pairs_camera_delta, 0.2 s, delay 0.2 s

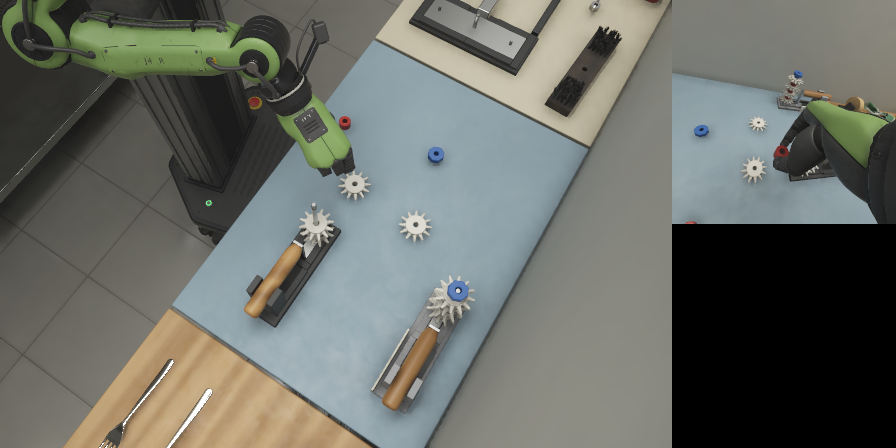R 6 -103 877, 19 24 95, 51 81 -30, 8, tips 15 32 125, 15 64 126, 6 45 65, -10 42 58. Base. Camera 916, -1 -36 -93

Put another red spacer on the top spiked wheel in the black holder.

position x=-33 y=+55 z=-60 rotation rx=-0.8 ry=+7.5 rz=+20.3 grip=-8 thumb thumb_x=+0 thumb_y=+9 thumb_z=-2 index index_x=+1 index_y=-9 index_z=-2 middle middle_x=+0 middle_y=+0 middle_z=+0 ring ring_x=+0 ring_y=+0 ring_z=+0 | base forward=+0 left=+0 turn_left=+0.0
